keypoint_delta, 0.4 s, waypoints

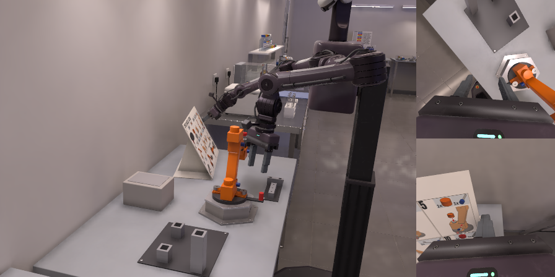R -18 551 2147, -73 67 13, 18 0 98, 0. L 185 461 1222, -12 99 -7, -53 0 85, 60. Base. Camera 1525, 1 29 96, 100 -4 0

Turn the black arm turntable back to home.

R497499490502502500502502500 L500499500500500500500500500 B500500500
